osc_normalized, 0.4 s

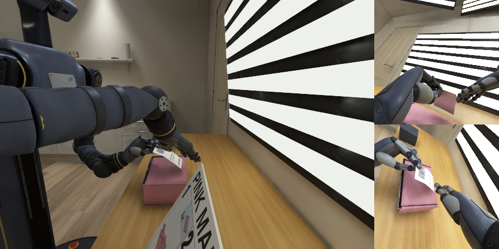R 484 -148 136, -4 -7 -100, 52 85 -9, 31, tips 61 101 75, 27 143 98, 4 151 105, -17 139 104, -38 118 91. L 423 -4 152, 94 -33 -1, -23 -64 -74, 0, tips 16 -43 124, 22 -50 125, 4 -51 124, -12 -50 121, -28 -49 109. Base. Camera 523 -605 376, 1 98 -22, 100 -1 2

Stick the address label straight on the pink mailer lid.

[0.000, 0.000, 0.000, 0.000, 0.000, 0.000, 1.00, -0.168, -0.115, 0.110, 0.015, -0.167, 0.124, 0.009, -0.686, -0.215, 0.047, -0.642, -0.205, 0.099, -0.510, -0.079, 0.000, 0.000, 0.000, 0.000, 0.000, 0.000, 1.00, 0.000, 0.000, 0.000, 0.000, 0.000, 0.000, 0.000, 0.000, 0.000, 0.000, 0.000, 0.000, 0.000, 0.000, 0.000, 0.000, 0.000, 0.000]
